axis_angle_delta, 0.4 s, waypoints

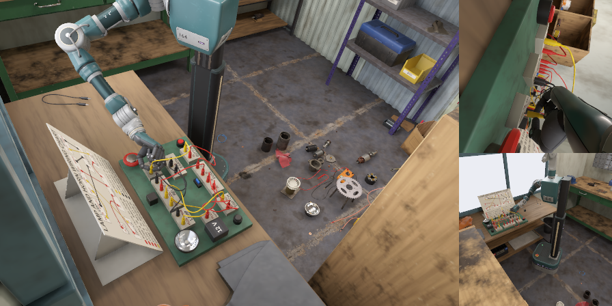R 513 103 844, 80 42 -42, -42 90 9, 0, tips 16 36 105, 19 55 108, 7 45 62, -10 43 56, -22 42 51. Base. Camera 1112 546 1791, -64 -19 -74, -43 89 14

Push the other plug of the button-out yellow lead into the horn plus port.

position: -0.2 -0.1 -0.8; rotation: -0.10 0.99 -0.07 0.3; gripper: 0.0; thumb: 0.3 1.4 -0.7; index: 0.3 -1.5 -0.9; middle: 0.0 -0.1 0.1; ring: 0.0 0.0 0.0; little: 0.0 0.0 0.0
base: 0.0 0.0 0.0
